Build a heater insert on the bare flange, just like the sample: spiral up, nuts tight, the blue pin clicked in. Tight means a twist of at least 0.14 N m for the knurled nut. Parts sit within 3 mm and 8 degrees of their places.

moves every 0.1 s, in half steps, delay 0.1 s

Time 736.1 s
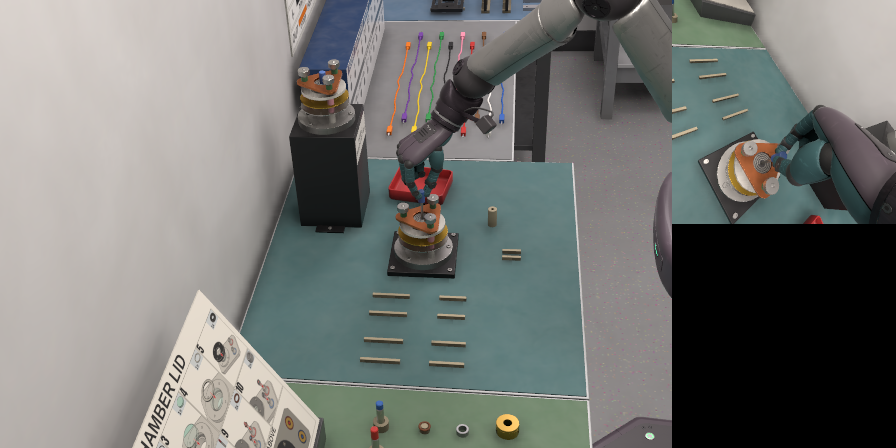C537 R520757618498600499406498466000t515538624i517553624m507545563r490543556l478542551e589647583

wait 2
Rt501509497i501491497m500500499
Rt501504499i500497499
R504502501m500500501r500499501l500500501
R502504501
R502506501t501505498i501495498
R502508501t501507498i501494497
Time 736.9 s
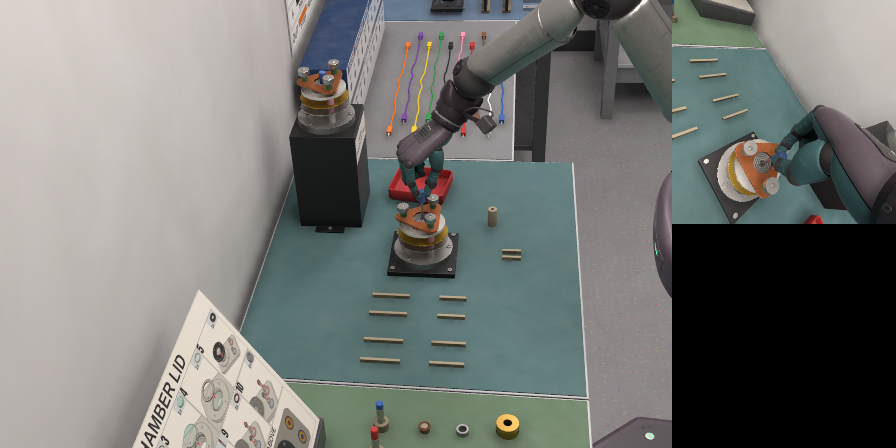C537 R520757618498600499406498466000t516538624i517554625m507545564r490543557l478542551e589647583

R504508501t501508497i501492497
R504510501t501510497i501491497m500500499
R504510501t501511497i501490497r500501499
R502512501t502512496i502489495l500500499
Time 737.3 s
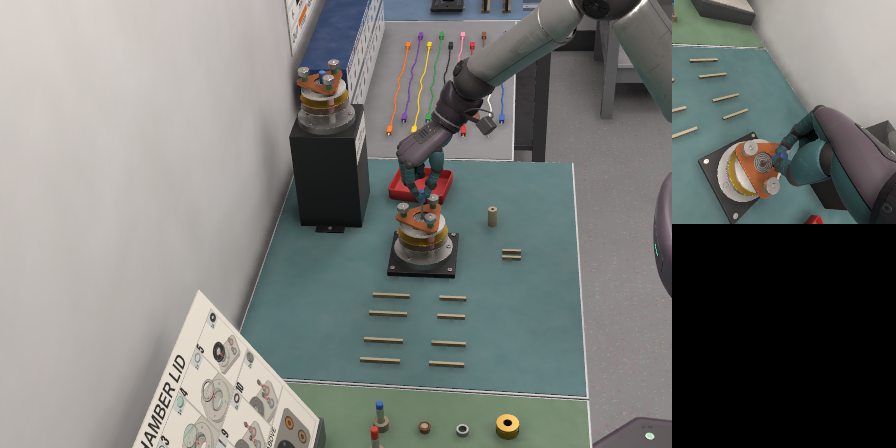C537 R520758618498600499406498466000t516538623i517553625m507545563r490543557l478542552e588647583

R502512501
R502512501
R504510501t501512496i502490496
R504512501
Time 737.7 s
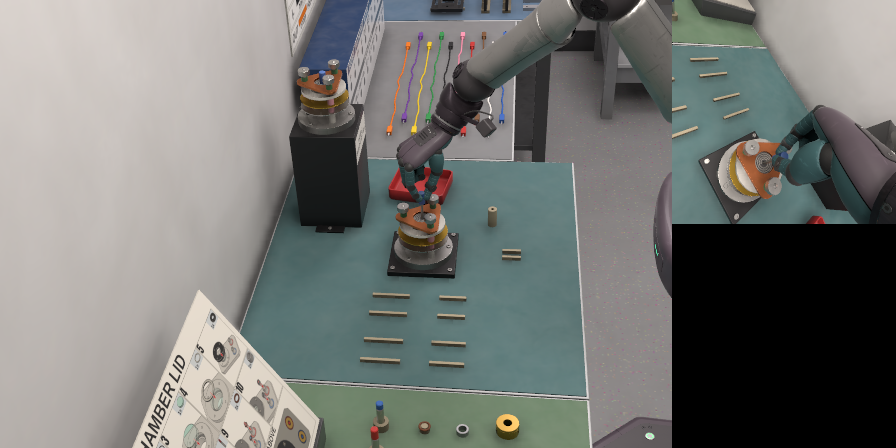C537 R520759617498600499406498466000t516539624i517552624m507545563r490543556l478542551e588647584

R504512501
R504512501
R504514501
R504514501
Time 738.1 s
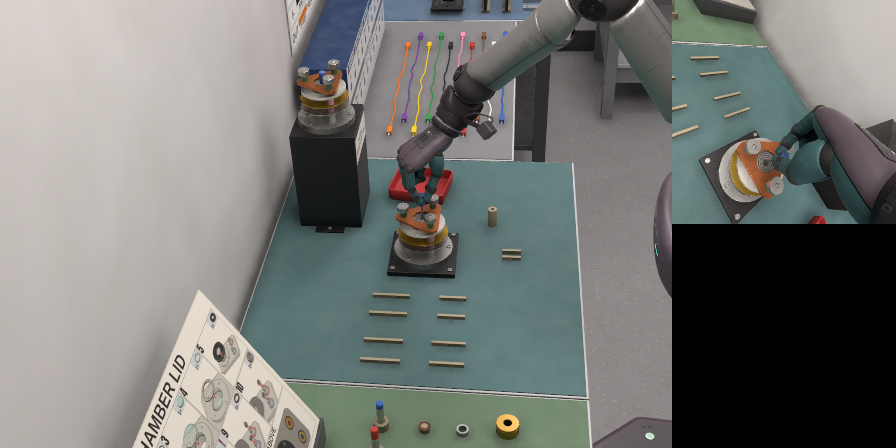C537 R520760617498600499406498466000t517539624i517553624m507545563r490543556l478542551e587648584

R504514501
R502514501
R502514501
hold
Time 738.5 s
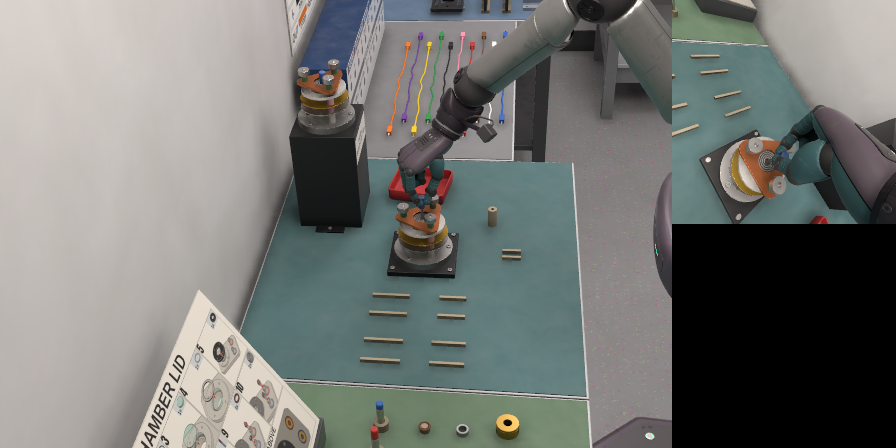C537 R520762617498600499406498466000t517539623i517553624m507545563r490543556l478542551e587649585

R503508503
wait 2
R502502501t500509497i501491497
R502500501t500504499i500496499
Rt500499500i500501500
Rt500497500i500503500
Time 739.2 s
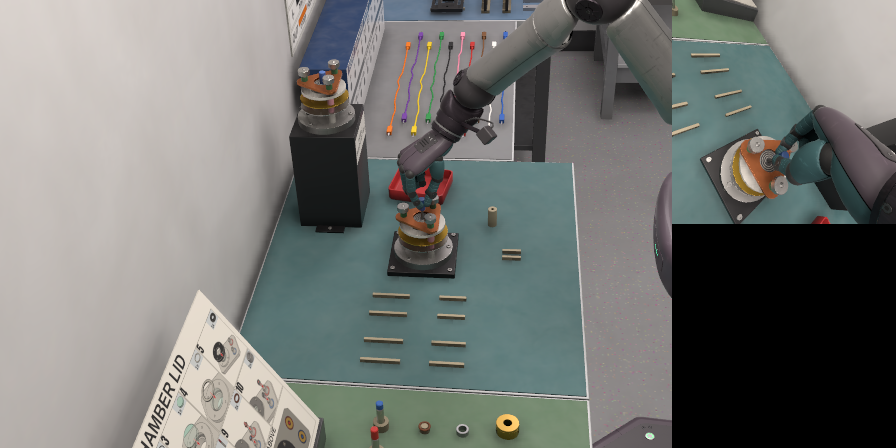C537 R520762617498600499406498466000t516538624i517553625m507545563r490543556l478542551e587649585

Rt500496500i500505500
Rt499490500i499511500m500499504r500498504l500499503
Rt499490500i498512500m500499507r500497506l500499504
Rt499493501i498508501m500500505r500497507l500499505
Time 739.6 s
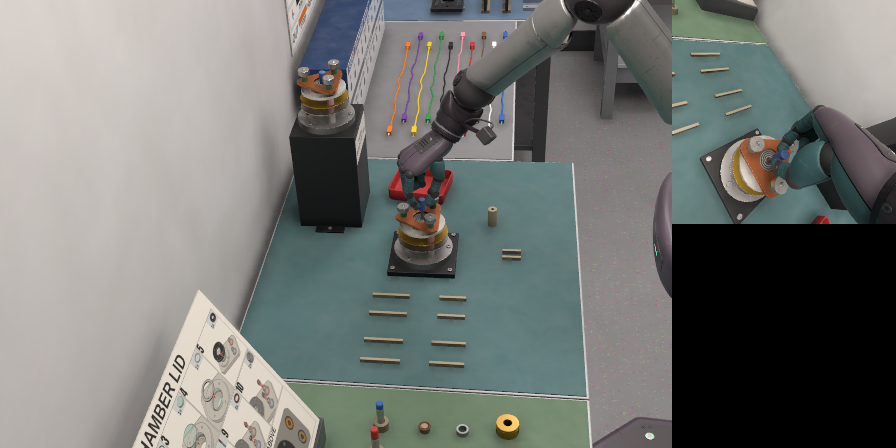C537 R520763618498600499406498466009t516530624i516564624m507544567r490541559l478541553e586649585

Ri499503501m500500502r500499506l500499505
R502498501m499500502r500500504l501499504
Ri500499500l501499503
Rr500500501
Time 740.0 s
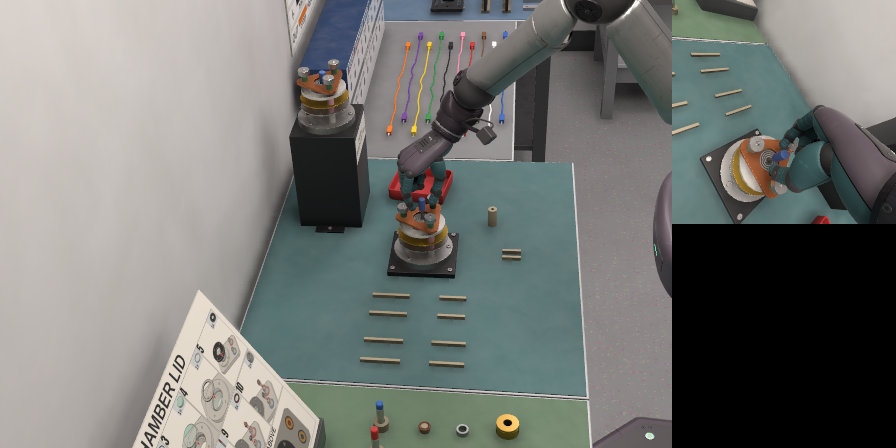C537 R520762618498600499406498466013t515527625i515567626m506544570r490540566l479539559e587649585

Rm500500502r500500501
R502498501t500502500m500500504l500500501
R501494503t500501500i500498500
R499492502t500506500i500495500
R499492502i500495500
Rt499506500i500494500
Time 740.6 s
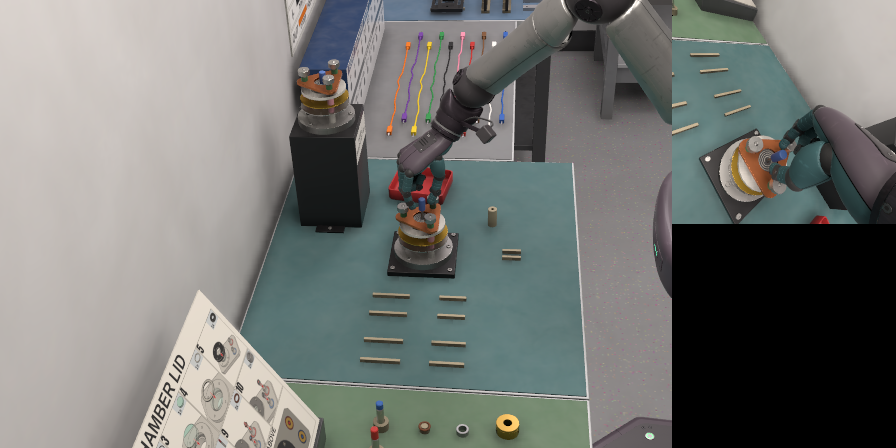C537 R520762618498600499406498466008t515530625i515564626m506544574r490540566l479539560e587649585

Rt500506500i501494500
Rt500506500i501494500
Rt500501499i501494500
Rt501508497i501493497r500500499l500500499
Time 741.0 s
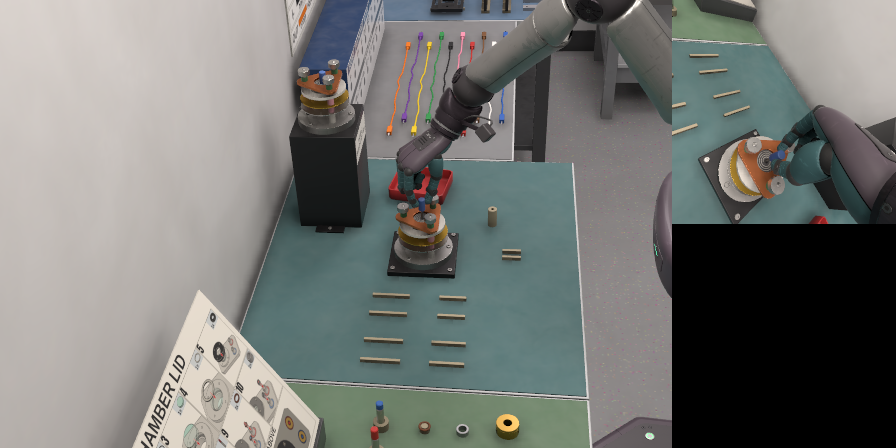C537 R520761618498600499406498466002t515534626i516559626m506544574r490540566l479539560e587648585

Rt501515494i502486494m500500497r500500497l500500497
Rt502523491i503481491
Rm500500497r500500497l501500497
Rt502518493m500500497r500500497l501501498
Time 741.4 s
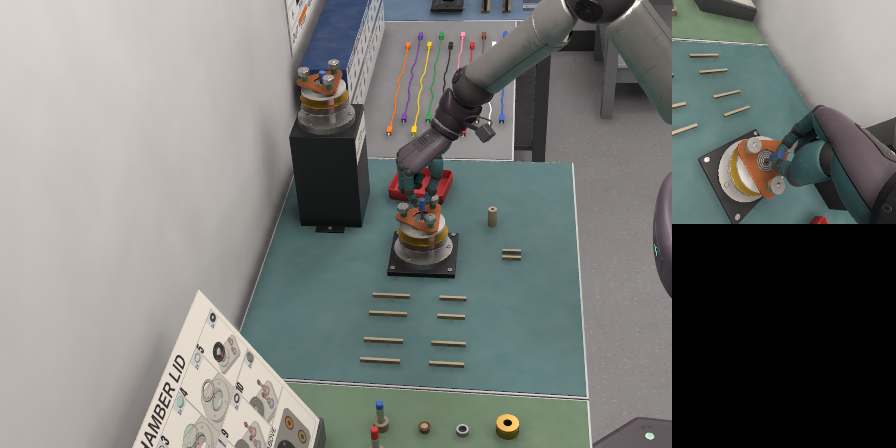C537 R520762618498600499406498466000t515538623i516555624m506544572r490540563l479539557e587649585

Rm500500497l501501498
Rm500500497r500500497l500500498
Rm500500497l500500498
Rm500500497r500501497l500500498
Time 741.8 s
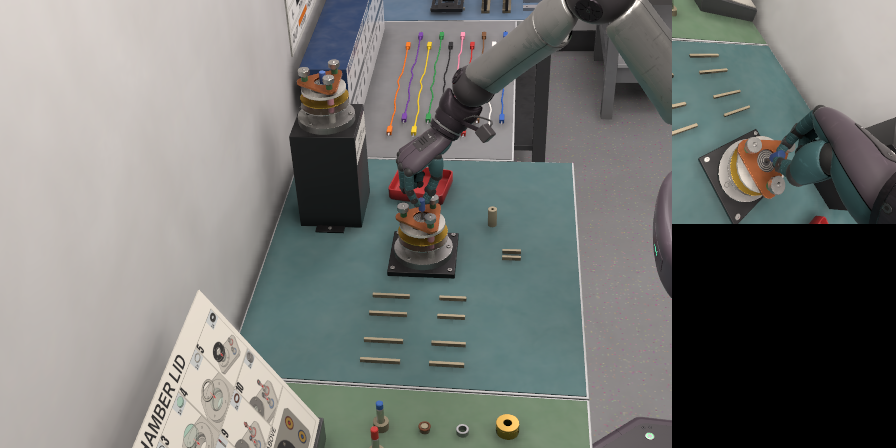C537 R520762618498600499406498466000t515538623i516555624m506544568r490540560l479540554e587649585

hold
R502500501t503518493m500500497r500501498l500501498
R502504501
R502506501m500501498r500501498
R502508501
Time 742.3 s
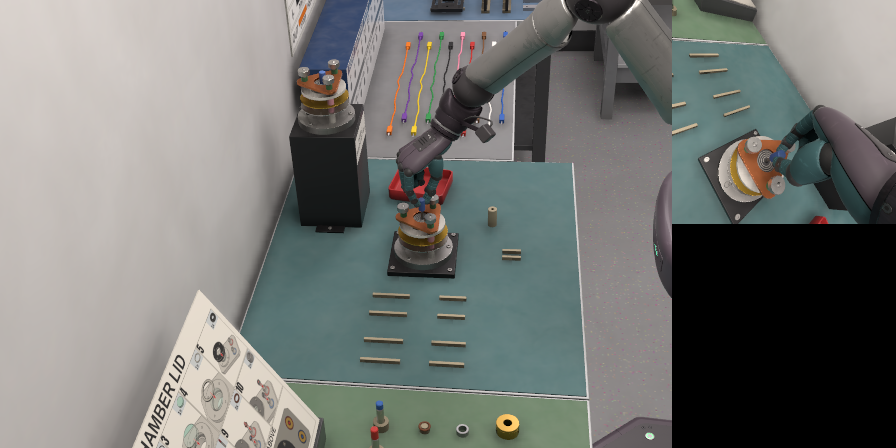C537 R520762618498600499406498466000t515538623i516555624m506544564r490542557l479541552e587649585

R503510499m500501499l499501499
R503510499
R504510499
R504510499
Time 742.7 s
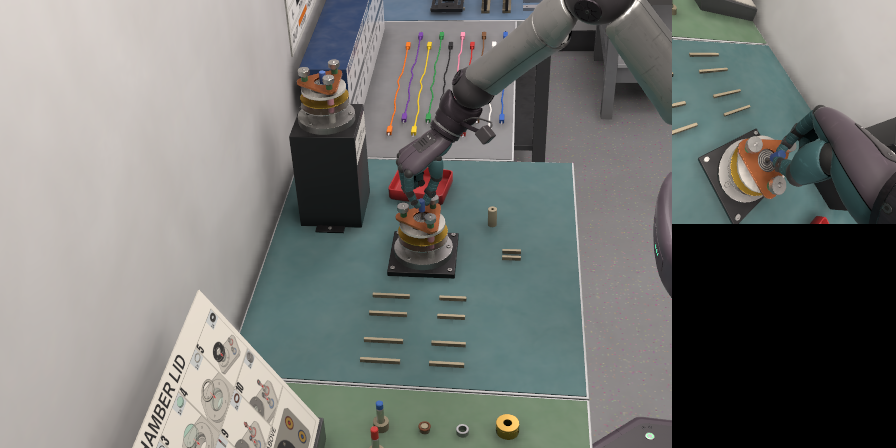C537 R520762618498600499406498466000t515538623i516555624m506545563r490542556l478542551e586649585

R504512499
hold
R502510501
R502510501
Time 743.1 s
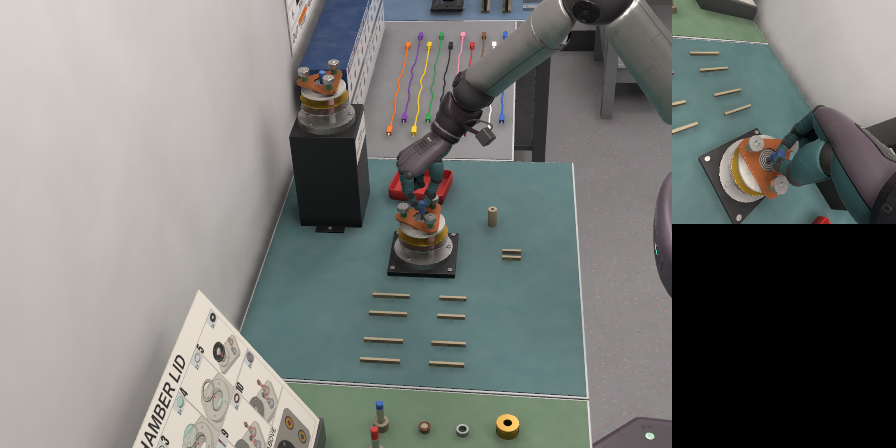C537 R520763618498600499406498466000t515538623i516555624m506545563r490542556l478542551e586649585

R502512501
R504512499
R504512499
hold
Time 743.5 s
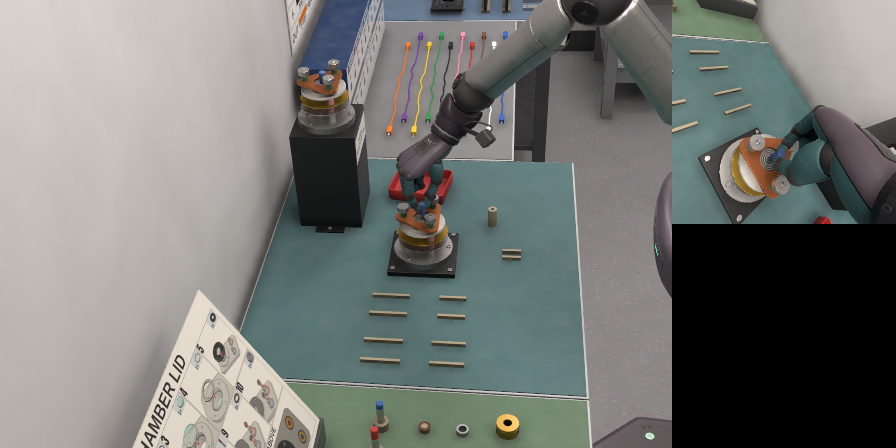C537 R520765618498600499406498466000t515538623i516555624m506545563r490542556l478542551e585650586

R503510499
R503510499
R503512499
R503512499
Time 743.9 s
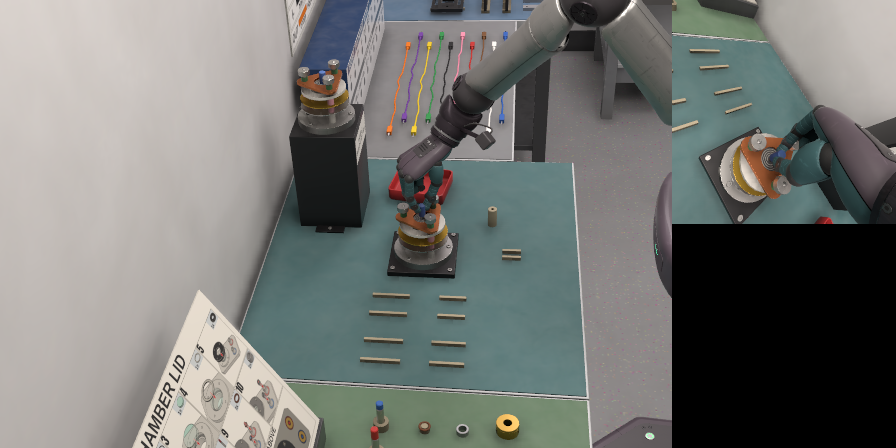C537 R520765618498600499406498466000t515538623i516555624m506545563r490542556l478542551e585650586

R503512499
R503510499
R502510501
R502510501
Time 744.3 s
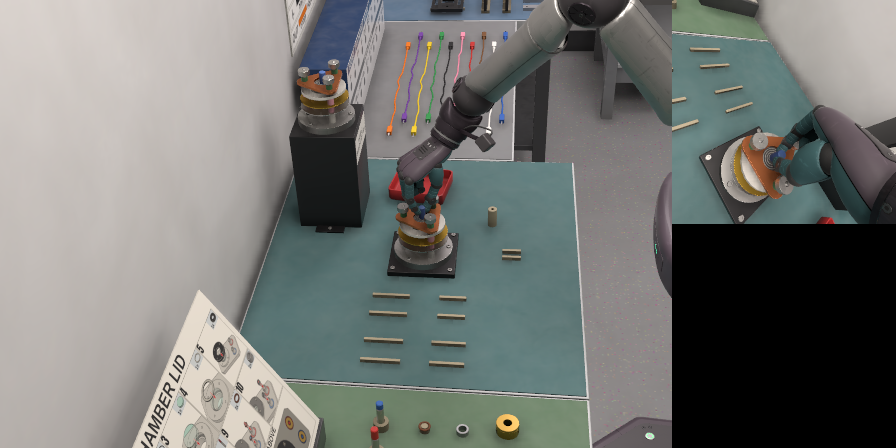C537 R520766618498600499406498466000t515538624i516555624m506545563r490542556l478542551e584651586

R503510499
hold
R503508499
hold
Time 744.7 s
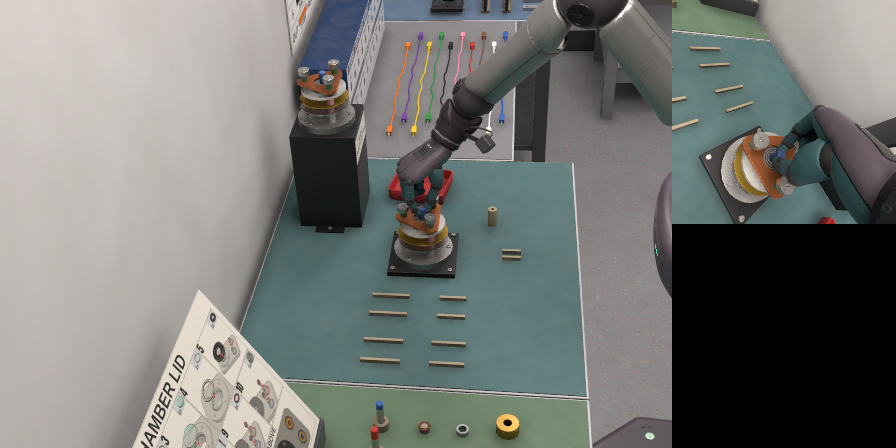C537 R519767618498600499406498466000t515538624i516555624m506545563r490542556l478542551e584651587

hold
R503504499
R503502499
R504500499
R504498499
hold
R503496499
hold
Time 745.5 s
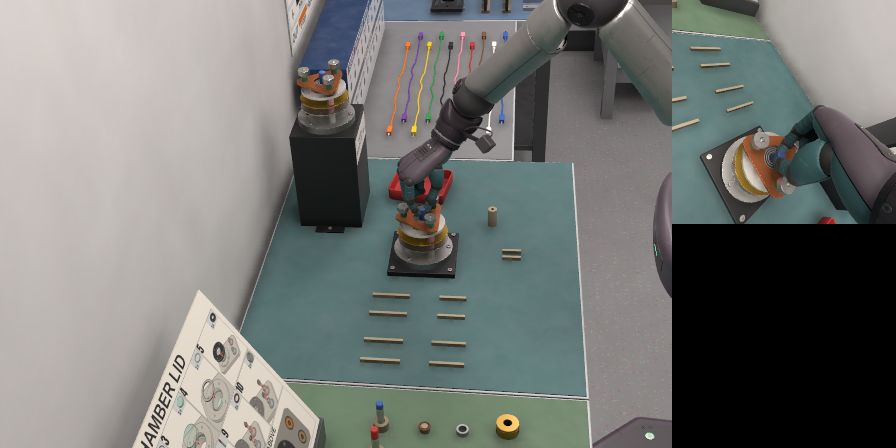C537 R520767618498600499406498466000t515538624i516555624m506545563r490542556l478542551e584651587

Rt504518493i503485494r499501500
R502496501
hold
R503496499
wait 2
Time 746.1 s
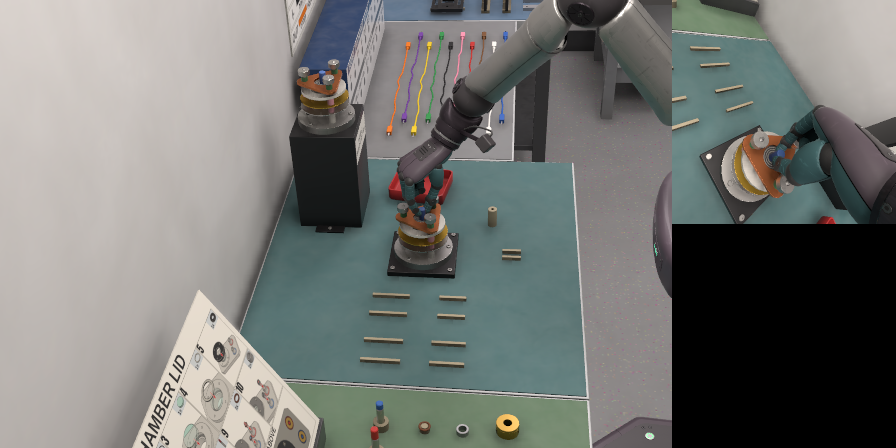C537 R520767618498600499406498466000t516539624i518555625m506545563r489543556l478542551e584651587

Ri501483493
R501494498
hold
hold
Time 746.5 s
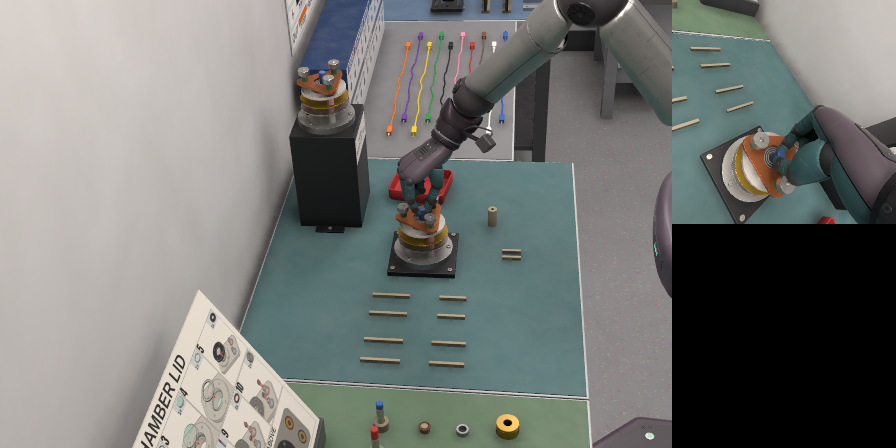C537 R520767618498600499406498466000t516538624i516555625m506545563r489543556l478542551e584651587

R503494499
R503492499
hold
hold
hold
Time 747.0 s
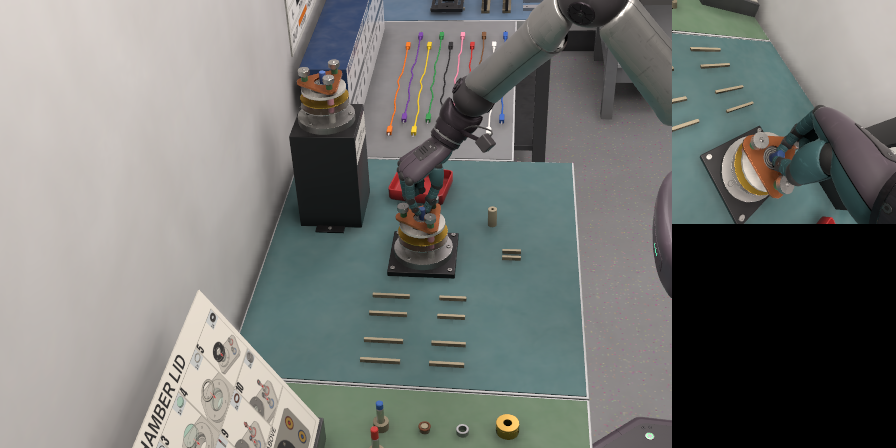C537 R520766618498600499406498466000t516538624i516555625m506545563r489543556l478542551e585651586

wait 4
R502492501
hold
hold
R503492499
R503492499
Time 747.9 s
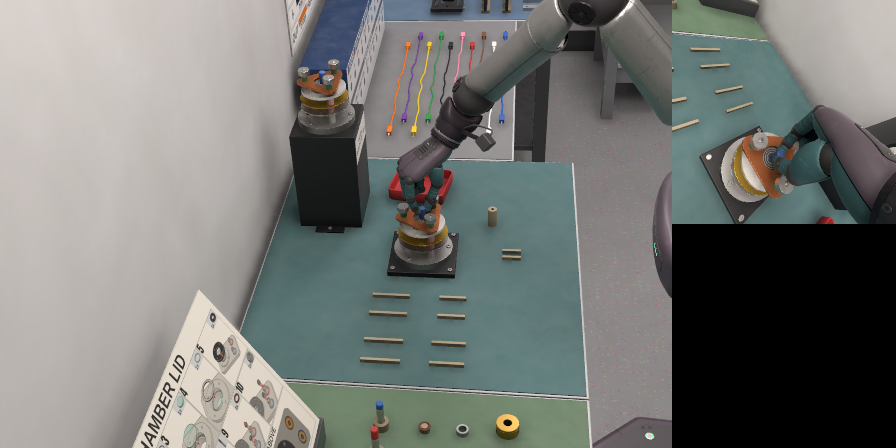C537 R520766618498600499406498466000t516538624i516555625m506545563r489543556l478542551e585650586

R503492499
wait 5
R503494499
R503492499
hold
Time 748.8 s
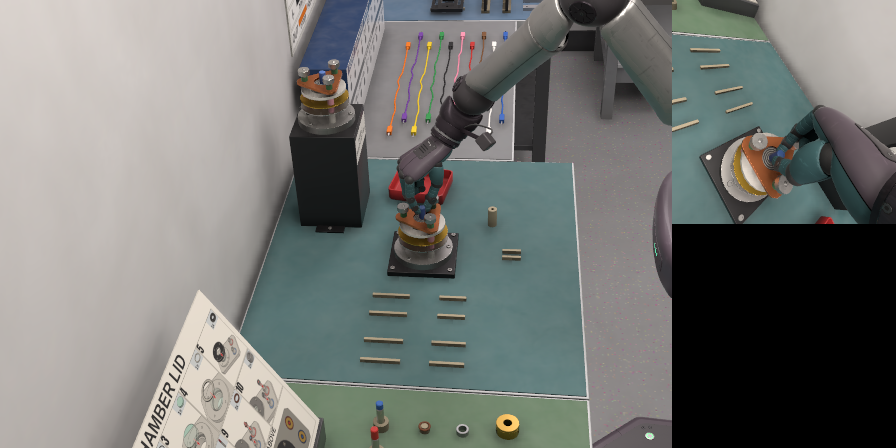C537 R520766618498600499406498466000t516538624i516555625m506545563r489543556l478542551e585650586

R503490499
Rt502517493
R503490499
hold
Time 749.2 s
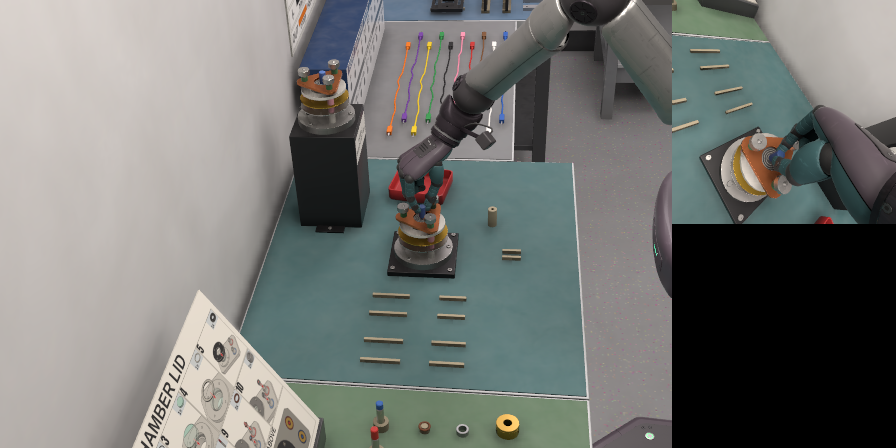C537 R520765618498600499406498466000t516538624i516555625m506545563r489543556l478542551e585650586

R503490499
R503490499
R503488499
R503488499
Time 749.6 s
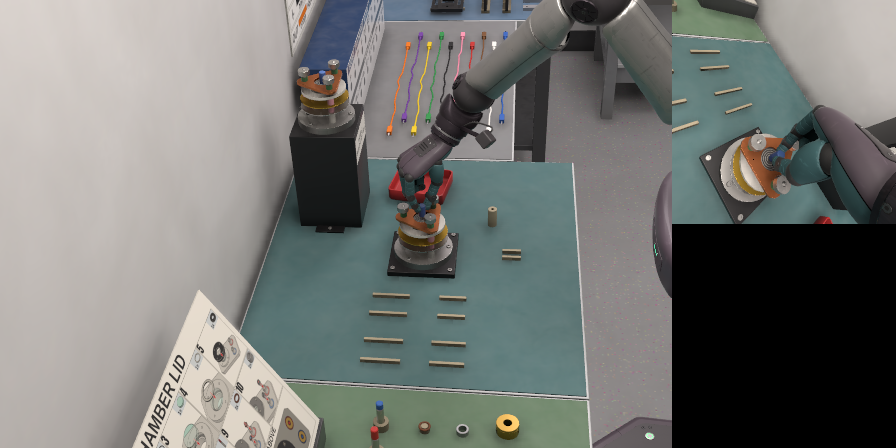C537 R520764618498600499406498466000t516538624i516555625m506545563r489543556l478542551e586649586

R503488499
R503488499
R503486499
R503486499
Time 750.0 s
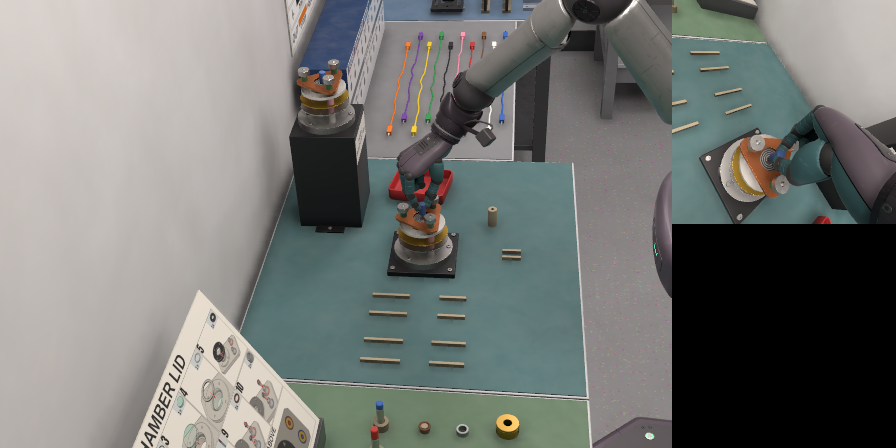C537 R520763618498600499406498466000t516538624i516555625m506545563r489543556l478542551e586649586

R503486499
hold
hold
hold
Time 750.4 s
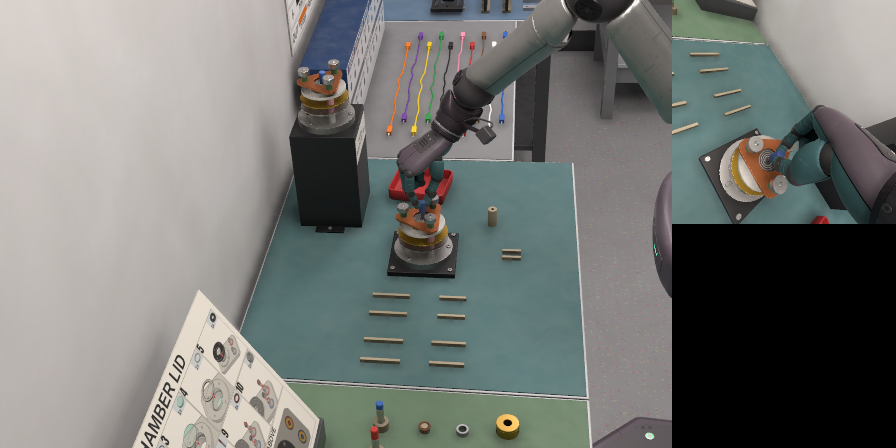C537 R520762618498600499406498466000t516538624i516555625m506545563r489543556l478542551e587648585

R503496499
R503498499e494504494
R503500499
R502502501
R502504501
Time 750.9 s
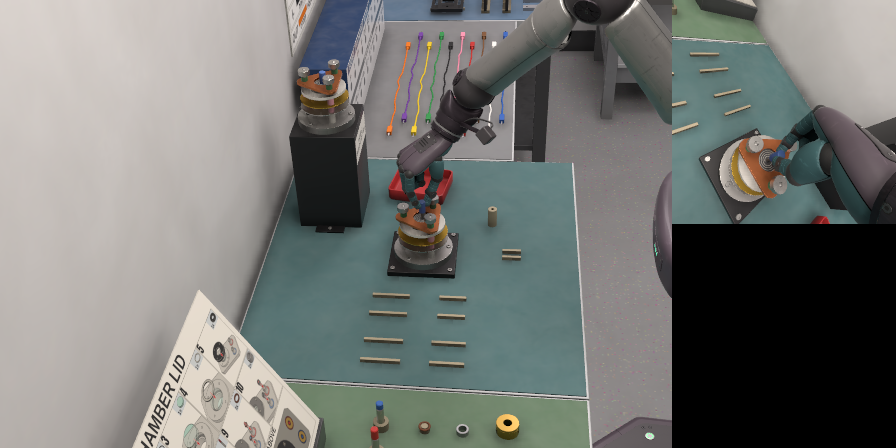C537 R520763618498600499406498466000t516538624i516555625m506545563r489543556l478542551e586649585

R503508499
R503510499
R503512499
R503514499
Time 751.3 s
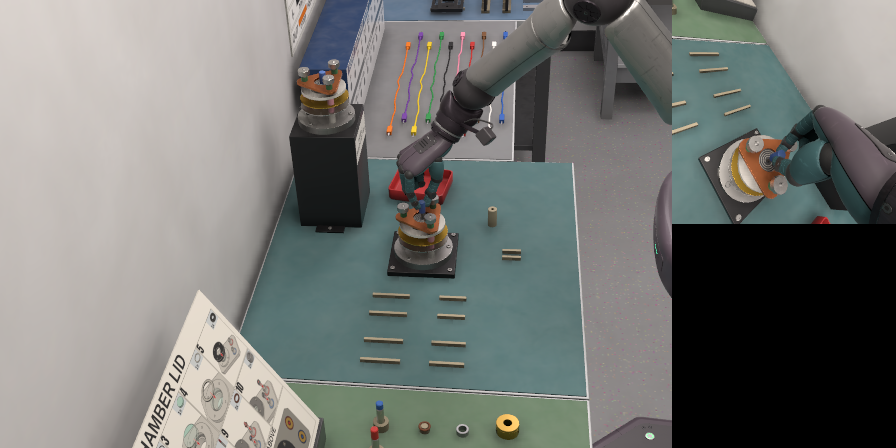C537 R520763618498600499406498466000t516538624i516555625m506545563r489543556l478542551e586649585

hold
R504510499
R504508499
R504508499
hold
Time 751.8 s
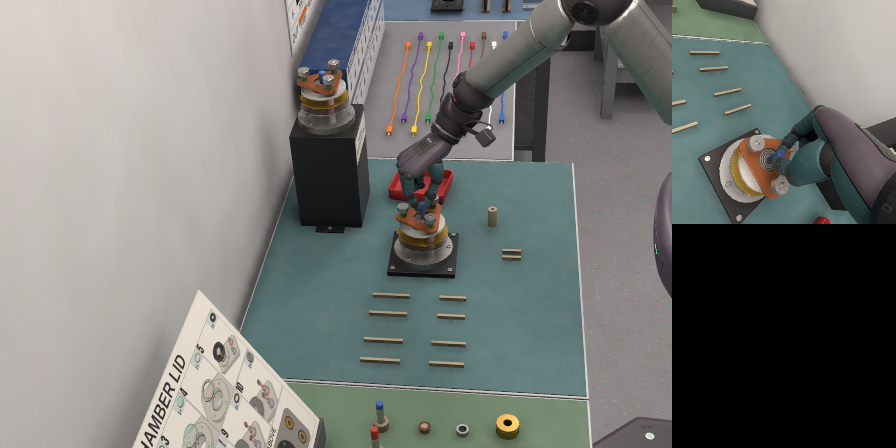C537 R520764618498600499406498466000t516538624i516555625m506545563r489543556l478542551e585650585

hold
R504508499
R504510499
R504512499
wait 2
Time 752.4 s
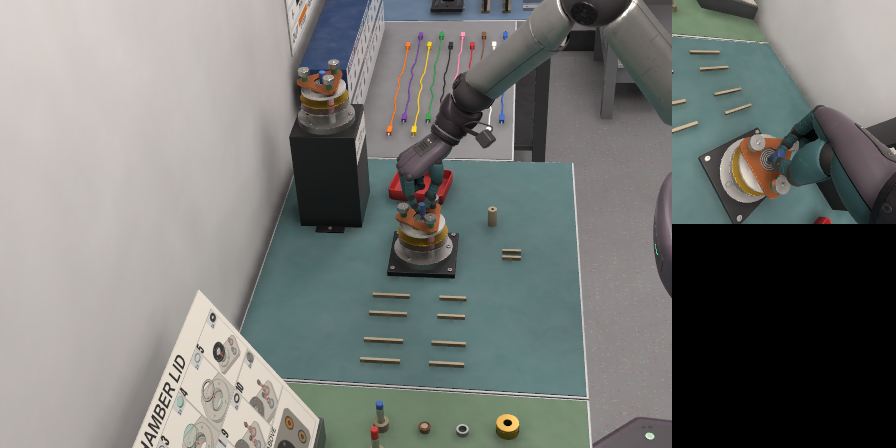C537 R520765618498600499406498466000t516538624i516555625m506545563r489543556l478542551e585650586

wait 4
R503508499
R503510499
R504512499
R504512499
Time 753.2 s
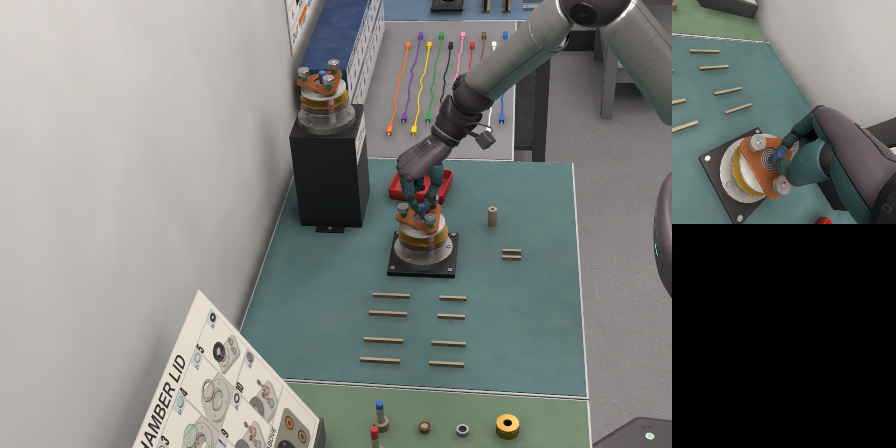C537 R519765618498600499406498466000t516538624i516554625m506545563r489543556l478542551e585650586

hold
hold
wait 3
R504508499
R504510499t502517494i503483492
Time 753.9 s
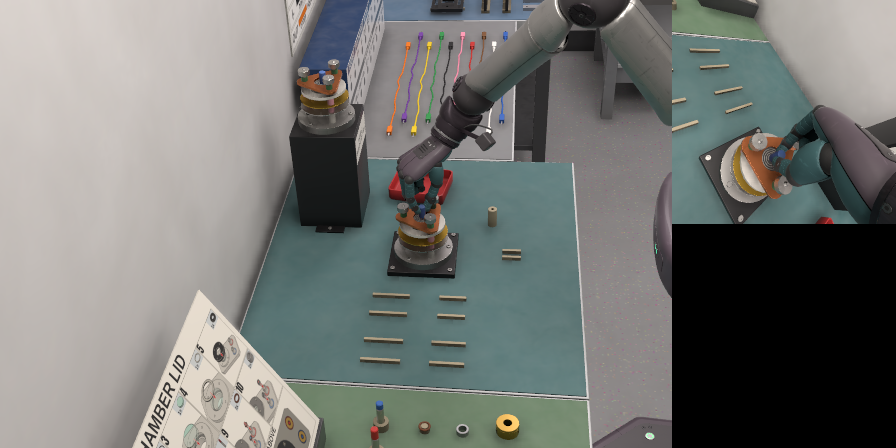C537 R519766618498600499406498466000t516538624i516554625m506545563r489543556l478542551e584651586

R504512499
hold
hold
hold
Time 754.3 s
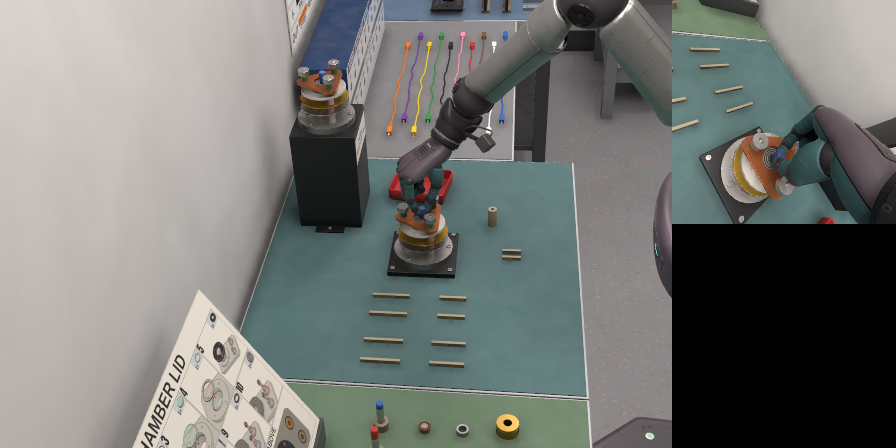C537 R519767618498600499406498466000t516537624i517554624m506545563r489543556l478542551e584651586

hold
R504508499
hold
R504510499
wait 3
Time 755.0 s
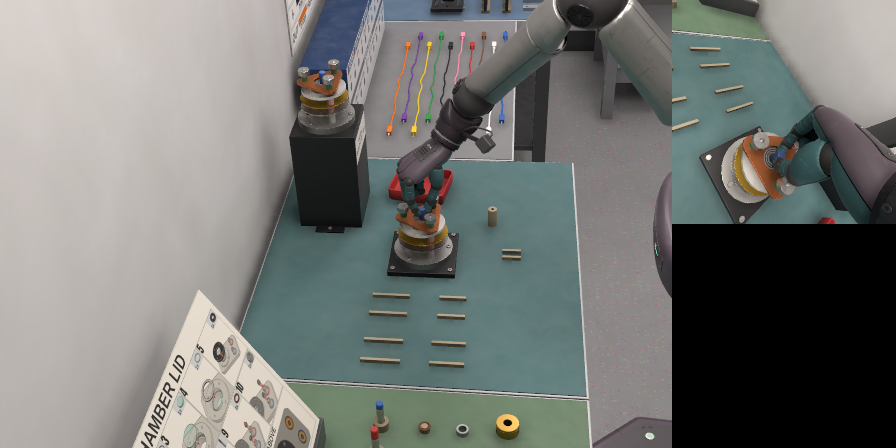C537 R519767618498600499406498466000t516537624i517554624m506545563r489543556l478542551e584651586

hold
R504508499
hold
R504510499
hold
hold
hold
hold
R504512499
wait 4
R506512500
Ri503485493
hold
R504512499
hold
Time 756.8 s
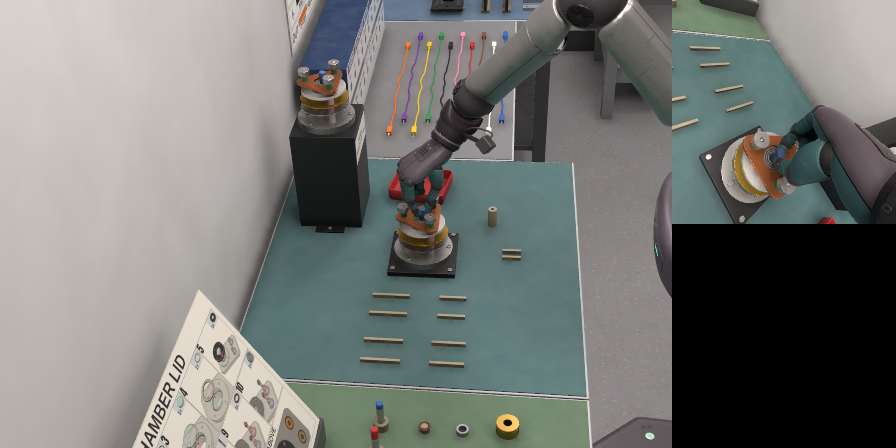C537 R519767618498600499406497466000t516538624i518554624m506545563r489543556l478542551e584651587

hold
R505514498
R505516498
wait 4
Rt503517494i501484493
hold
hold
R505512498
R505508498
R505504498
R505502498
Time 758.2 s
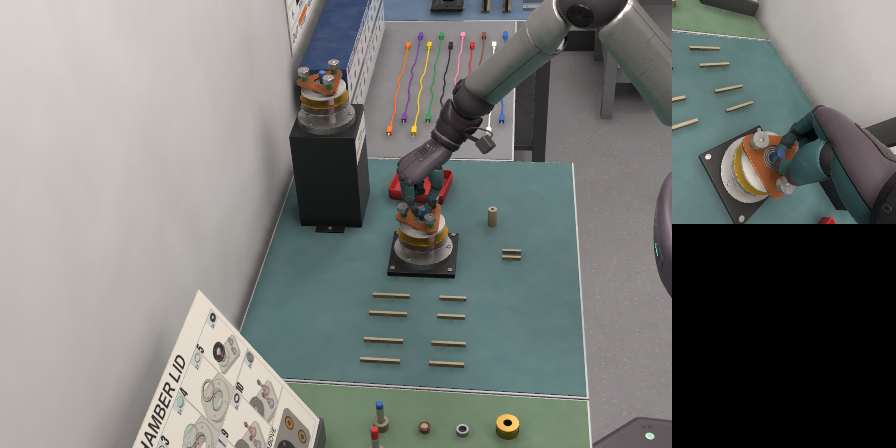C537 R519767618498600499406498466000t517538624i518554624m506545563r489543556l478542551e584651587

R505498498
R505496498
hold
hold
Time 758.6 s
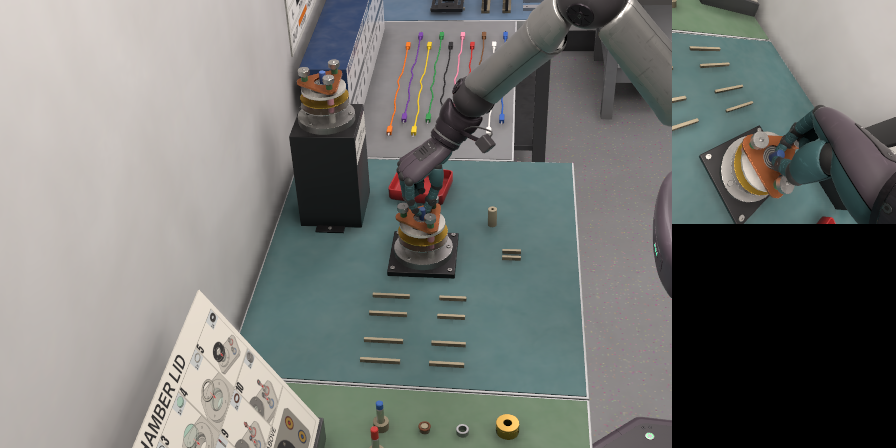C537 R520767618498600499406498466000t517538624i518555625m506545563r489543556l478542551e584651586

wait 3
Rt504518493
R503496499
R503494499
hold
hold
R503496499
hold
hold
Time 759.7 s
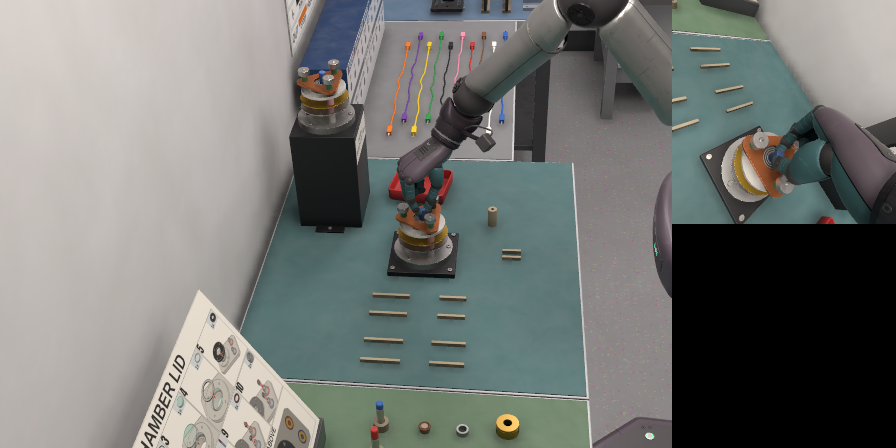C537 R520766618498600499406498466000t517539624i518554624m506545563r489543556l478542551e584651586

hold
R503496499t500518493
Rt499515494i501487494
R502494501t499509497i500492497
Rt500507498i499494498
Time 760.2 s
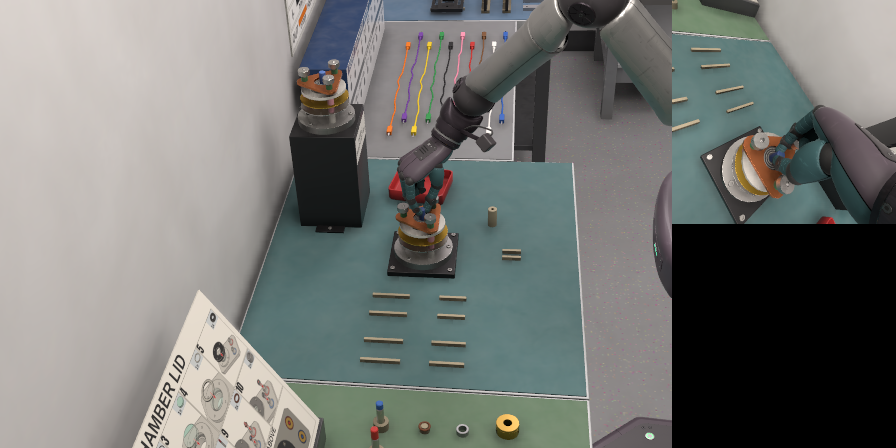C537 R520766618498600499406498466000t515539624i518555625m506545563r489543556l478542551e585651586

R502494501t501507498
hold
Ri501492497
hold
Rt502509497i502491497
hold
Rt502510497
Ri501490497
Rt501511496i501490496
Ri501489496
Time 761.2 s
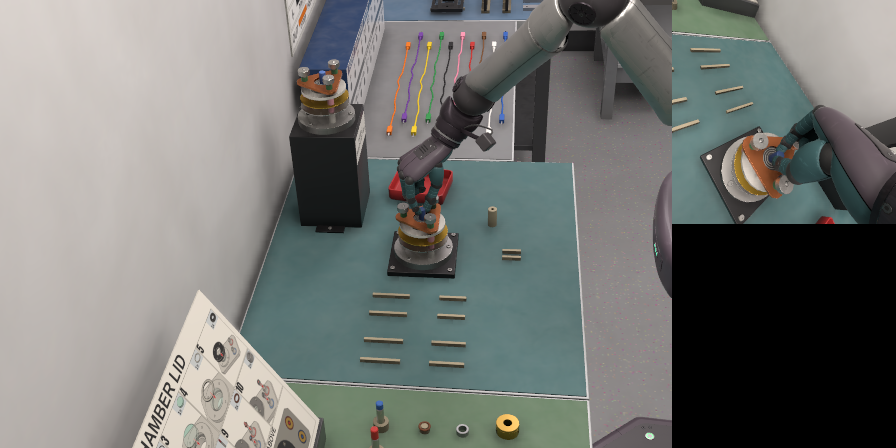C537 R520766618498600499406498466000t515539624i516555625m506545563r489543556l478542551e585650586

Rt502512496i502488496
R504496501
Ri502488495
R504496501t502513496
Rt502514495i502487494
hold
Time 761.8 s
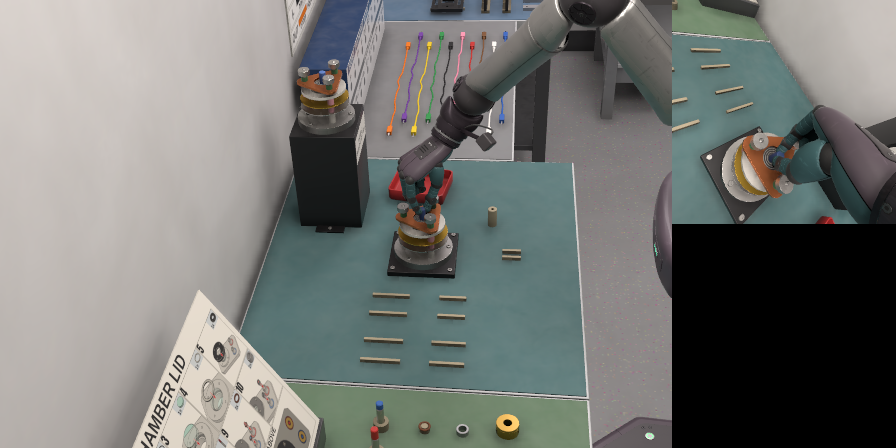C537 R520766618498600499406498466000t516539624i516555625m506545563r489543556l478542551e585650586

hold
R502494501t502515494i503486494
R502492501
Ri503485494
R502492501t502515494
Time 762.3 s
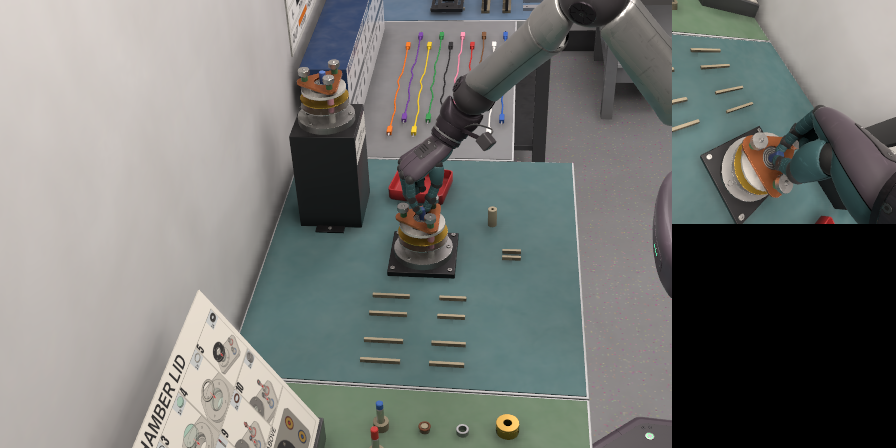C537 R520766618498600499406498466000t516539624i518555625m506545563r489543556l478542551e585650586

Rt502516494i501484493
hold
Ri501483493
Rt503513495i502486494
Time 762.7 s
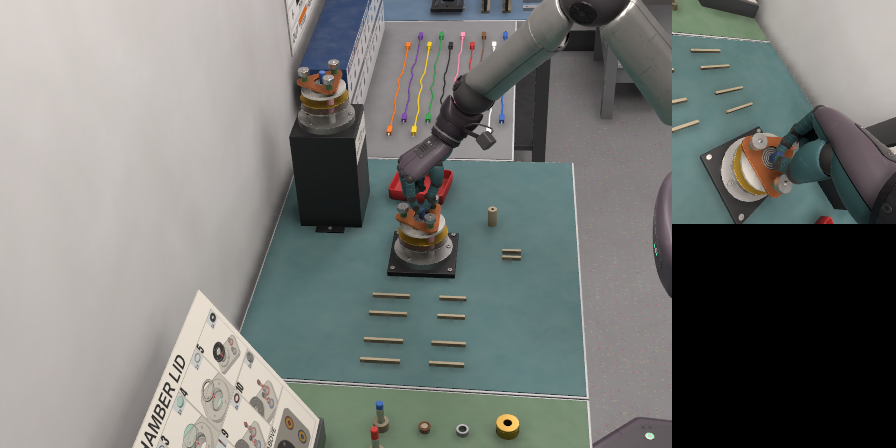C537 R520765618498600499406498466000t515539624i517555625m506545563r489543556l478542551e585650586

Rt502508497i500492497
hold
hold
Rt501505499i501496499
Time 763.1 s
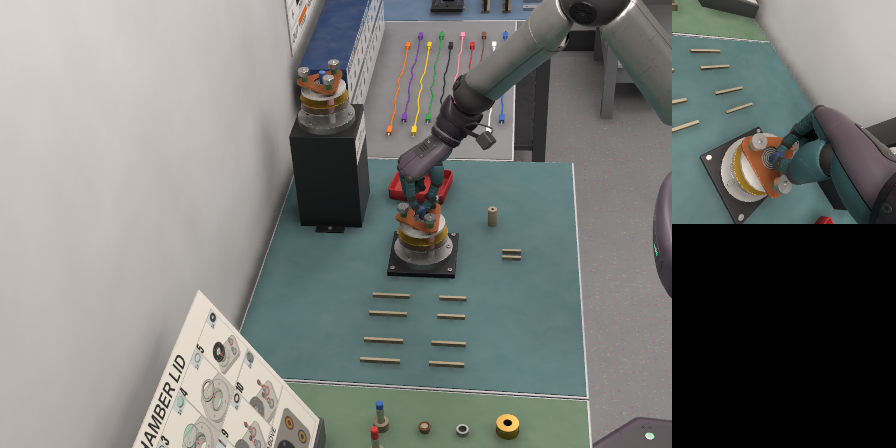C537 R520765618498600499406498466000t515538624i516555625m506545563r489543556l478542551e585650586

Rt500501500i501500500
Rt500498500i501502500
Rt500496500i500504500
Rt500492500i499507500m500500502r500499502l500499502
Ri499507500m500498506r501498506l500499504
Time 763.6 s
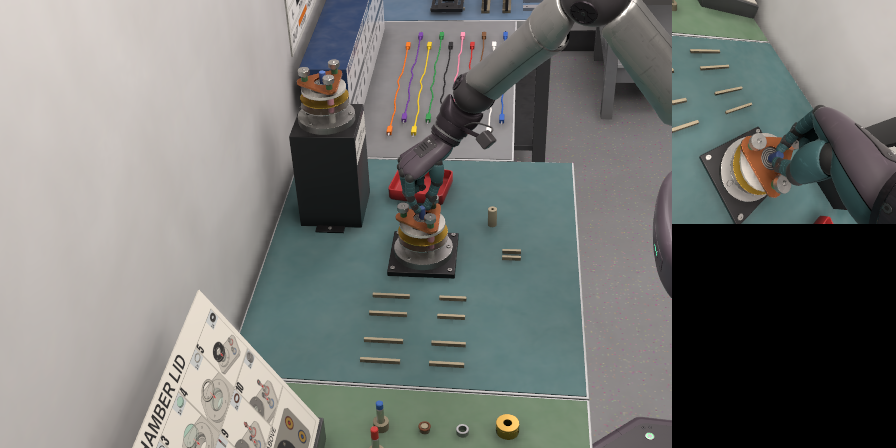C537 R520765618498600499406498466001t515535624i517558625m506545563r489543556l478542551e585650586

Rt500496500i499504500m500499504r501497507l500499504
Ri499501500m500499507r500498506l500499505
Ri499500500m500500505r500499504l501499504
Rm500500505r500500503l501499504
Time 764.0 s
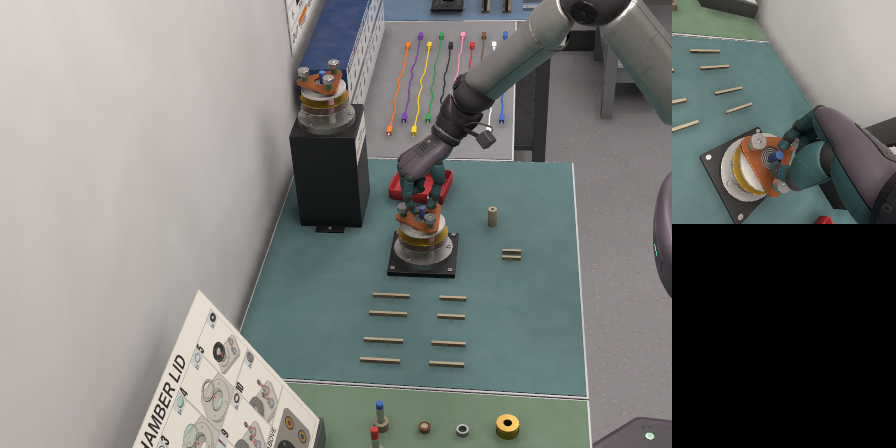C537 R520765618498600499406498466008t515530624i516564625m506544570r490540564l478540556e585650586

hold
Rm500500502
R502500501
R502504501
R500508500
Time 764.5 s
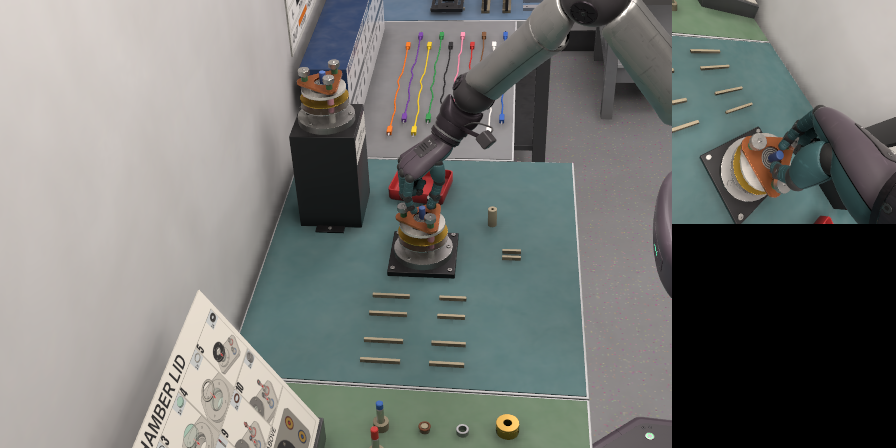C537 R520765618498600499406498466008t515530624i515564625m506543574r490540566l479539559e585650586

R501510498
hold
R503502499
hold
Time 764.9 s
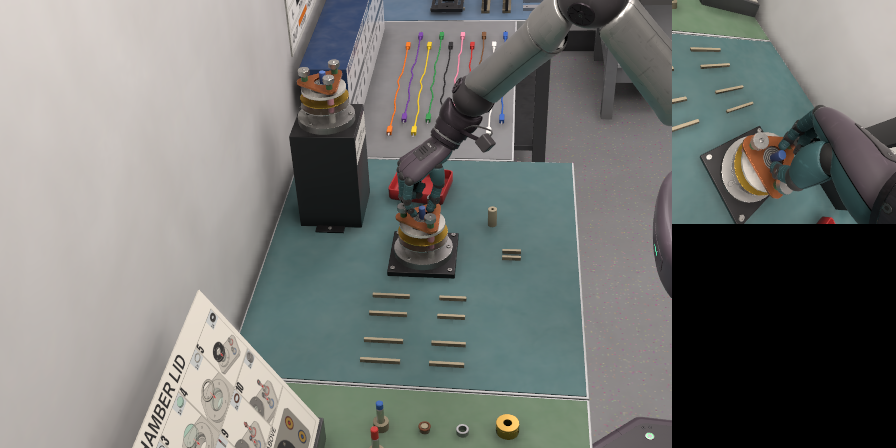C537 R520767618498600499406498466008t515530624i515564625m506543574r490540566l479539559e584651586

hold
R502500501
Rt500505500i500495500
hold
R502500501t500505500i501495500
Rt500505500i501495500
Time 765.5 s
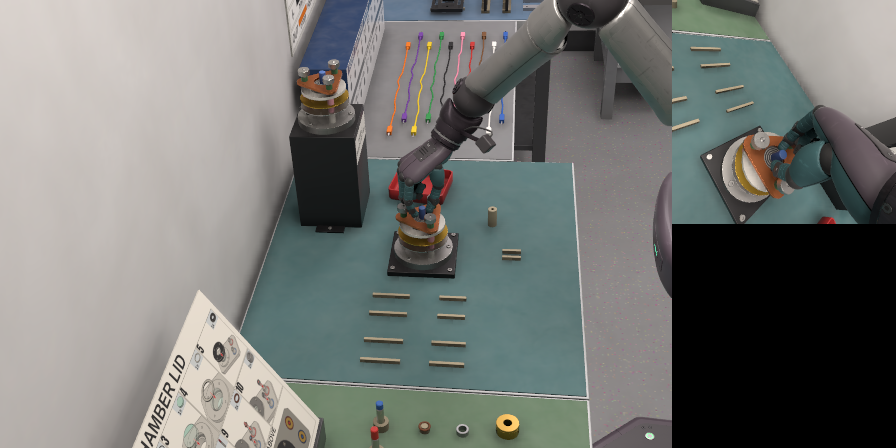C537 R520767618498600499406498466003t515534625i516560626m506543574r490540566l479539559e584651586

Rt500503499i500497499
Rt500509497i501491497m500500498r500500498l500500499
Rt501515494i502485494m500500497r500500497l500500497
Rt502517494i503484494
